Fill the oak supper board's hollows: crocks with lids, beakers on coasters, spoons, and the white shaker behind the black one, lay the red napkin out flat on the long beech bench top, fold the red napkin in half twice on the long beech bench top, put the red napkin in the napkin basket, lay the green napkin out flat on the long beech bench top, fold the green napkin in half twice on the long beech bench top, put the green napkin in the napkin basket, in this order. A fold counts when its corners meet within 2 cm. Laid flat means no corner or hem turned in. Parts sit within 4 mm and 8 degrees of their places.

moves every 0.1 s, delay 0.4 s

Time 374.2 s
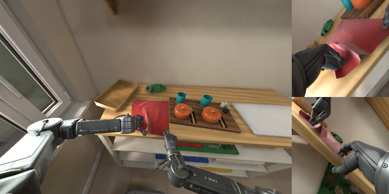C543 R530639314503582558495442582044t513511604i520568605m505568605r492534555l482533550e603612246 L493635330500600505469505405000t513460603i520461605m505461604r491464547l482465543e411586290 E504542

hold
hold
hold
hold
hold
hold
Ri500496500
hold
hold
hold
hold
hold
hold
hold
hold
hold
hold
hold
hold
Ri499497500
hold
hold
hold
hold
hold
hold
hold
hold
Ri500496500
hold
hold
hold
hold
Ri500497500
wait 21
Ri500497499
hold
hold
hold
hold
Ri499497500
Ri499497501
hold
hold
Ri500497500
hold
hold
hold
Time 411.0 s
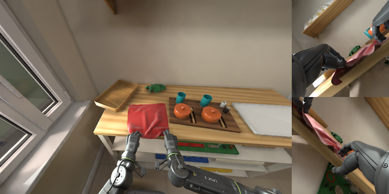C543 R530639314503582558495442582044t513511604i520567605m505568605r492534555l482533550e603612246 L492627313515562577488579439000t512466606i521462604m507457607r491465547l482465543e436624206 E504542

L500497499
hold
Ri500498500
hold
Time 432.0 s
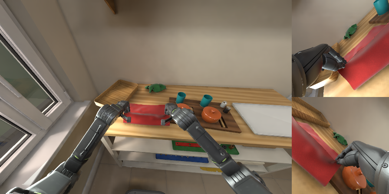C543 R532616344497597525487475596000t510537604i518540605m504541606r491536547l482535543e591608269 L472615347504597525482525405000t512466605i522461604m506460606r492464547l482465542e418613269 E504542

R504514532490500499500e494474526 L501515533491501502500m497513492e508474529
R504517531491500499500e492476524 L501517531491501502500e510476526
R504519529491500499500e489477523 L501519529492501502500e512478524
R504521527492500499500e485483520 L501521527492502502500e516483521
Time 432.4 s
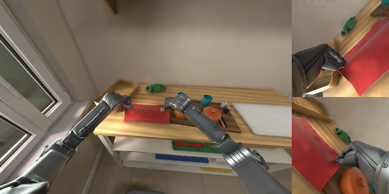C543 R533618354498600510486490598000t510538604i518540605m504541606r491536547l482535543e590599280 L472618357502600510481510402000t512465605i522461604m506459606r492464547l482465542e416601282 E504542

R503521524493500499500e482489517 L500522524493502502500
R502519519494500499500 L500519519494502502500
R502515513495500499500 L500515514496501501500
R502509507 L500510508
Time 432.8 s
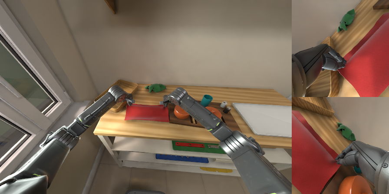C543 R534623364500600499486501599000t510538604i518540605m504541606r491536547l482535543e587592286 L473624367500600499480499402000t512465605i522461604m506459606r492464547l482465542e419595289 E504542

L499504504499500500500
L499501501
hold
hold
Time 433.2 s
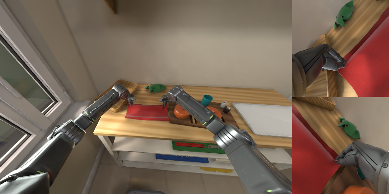C543 R534629369501600492486508599000t510538604i518540605m504541606r491536547l482535543e582590289 L473630372498600492478492403000t512465605i522461604m506459607r492464547l482465542e424593293 E504542

hold
hold
R501500501 L500500500500501502500
R501500503 L500500502500501504500
R502500506 L501501505500501507500
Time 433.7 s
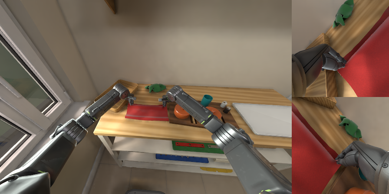C543 R534630370501600492486508599000t510538604i518540605m504541606r491536547l482535543e582590290 L473631373498600492478492403000t512465605i522461604m506459607r492464547l482465542e424593293 E504542

R502501508 L501501508500502510500
R502501509 L502502509501502512500
R501502510 L502502510501503513500
R501504510500501499500 L502504509501502510500
R501506509 L502504509
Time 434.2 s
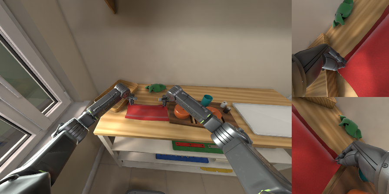C543 R534631372501600491486509599000t510538604i518540605m504541606r491536547l482535543e581590291 L473631375492599491477490403000t512465605i522461604m506459607r492464547l482465542e427592295 E504542

R501505507 L501505507
R502504505 L501504505
hold
hold
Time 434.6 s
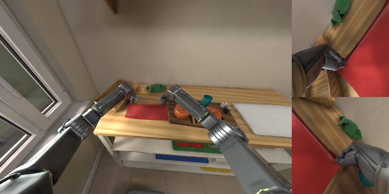C543 R534632375501600491486509599000t510538604i518540605m504541606r491536547l482535543e578589292 L473632378481598492476488404000t512465605i522461604m506459607r492464547l482465542e432590298 E504542

hold
hold
L499499499
Rt505513494i500495497m500495495r500500501l500500501 Lt503485493i497504498m498506495r500500501l500500501
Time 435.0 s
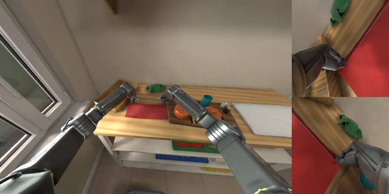C543 R534633377502600491487509599000t510538604i518540605m504541606r491536547l482535543e576589293 L473633380480598492476488404000t512465605i522461604m506459607r492464547l482465542e433590298 E504542

Rt503496499i502508501m501509500r500499503l501499505 Lt501502499i499491501m499492499r500501503l501501503
Rt503483501i502517501m501514500r500498507l500499504 Lt501514500i499483502m500486499r500502507l501502506
Rt502482500i501518500m500516499r500499504l501499505 Lt501517500i498481500m500483499l500501504
Rt501485500i500514498l500499503 Li499486499
Rt500494500i500506499m500505500r500500502 Lt500506500i499494499m500495500r500500502l500500501
Rt500499500l500500501 Lt500501500i500499500l500501503
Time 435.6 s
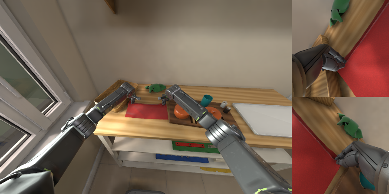C543 R534633377502600491487509599003t512532604i520547607m505549606r491535551l482534546e576589293 L473633380480598492476488404003t512468604i521453606m505452605r492465551l482466546e433590298 E504542

Rm500499500 Lr500500501
Rm500499500r500500501
Rr500500501
hold
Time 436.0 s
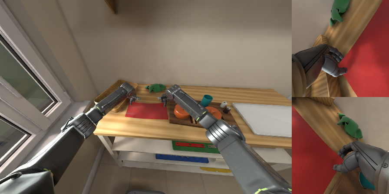C543 R534633377502600491487509599028t513519604i520559605m505560605r491534554l482533549e576589293 L473633380480598493476488404028t512481604i520440605m506441605r492466555l482467549e433590298 E504542

hold
hold
hold
L500499498
R499499498
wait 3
R500496499 L501495499
R499492500500499501500 L501491499
R499486501 L501485499
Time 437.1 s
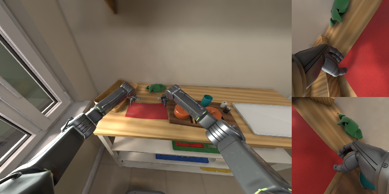C543 R534633377502600491487509599027t513520604i520559605m505559605r491534555l482533550e576589293 L473633380480598493476488404027t512480604i520441605m506441605r492466555l482467550e433590298 E504542

R498480500501499501500 L501480499501500498500
R498477497503499501500 L501476496502501494500
R497475494504499501500 L500475493503501490500
R497475492505498501500 L499475491504501488500
R498476491505499501500 L500476491504500487500
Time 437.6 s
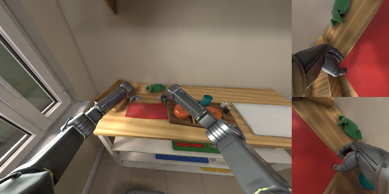C543 R534631377501600491486509599027t513520604i520559605m505559605r491534555l482533550e577588293 L473631380481598493476488404027t512480604i520441605m506441605r492466555l482467550e433589299 E504542

R498480492505499501500 L500479493504500489500
R498484493 L500484494503500491500
L500490496
R499494497501500500500
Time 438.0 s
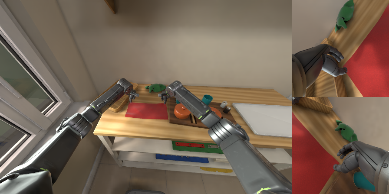C543 R533623376500600496484504599027t513520604i520559605m505559605r491534555l482533550e580587292 L474623378490599496475494403027t512480604i520441605m506441605r492466555l482467550e427589297 E504542

L500497498
hold
hold
hold
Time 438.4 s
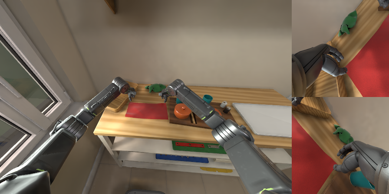C543 R532619374499600499484501599027t513520604i520559605m505559605r491534555l482533550e582587292 L474619377499600500474499403027t512480604i520441605m506441605r492466555l482467550e424590295 E504542

R499499494502499500500 L502499498501503500500t500501500i500499500m500499500
R498498488504499501500t500499500i500501500m500501500 L504500498501506500500t500503500i500497500m500497500
R496498480507499501500e516508488 L507500496501511501500t500504500i500497500
R494496472509499502500t500498500i500501500m500502500 L510500495501515501500
R492496465511499502500i500501500 L512499493502519502500t500504500i500496500m500496500
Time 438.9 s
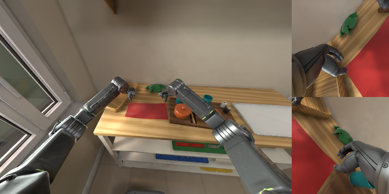C543 R532618374500600500484500599027t513520604i520559605m505559605r491534555l482533550e582587292 L474618377500600500474500403027t512480604i520441605m506441605r492466555l482467550e424590295 E504542

R491495461512499502500t500498500i500502500m500502500 L514499493502521502500t500502500i500497500m500497500
R490495459512499502500 L514499493502522501500t500505500i500495500m500494500e501495503
R490496458512499502500t500498500i500502500m500502500 L515500493502522501500t500502500i500498500m500498500
R490496458513499502500i500501500 L514499493502522501500t500506500i500494500m500494500
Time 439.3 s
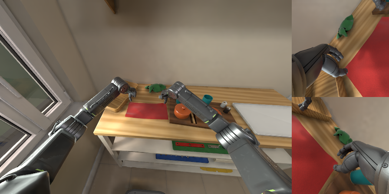C543 R531618369498600507483492598029t513518604i520560605m505560605r491534555l482533550e588590287 L477618376499600501463500407034t512484604i520438605m506438605r492466555l482467550e424590295 E504542

R491497458513498502500t500498500i500502500m500502500 L514499492502522501500t500502500i500498500m500499500
R492498459513498502500 L514499492502522501500t500507500i500494500m500494500
R493499459513499503500t500497500i500502500m500502500 L514500492502522502500t500502500i500498500m500498500
R493500461513499503500 L514500492502522502500t500507500i500493500m500493500
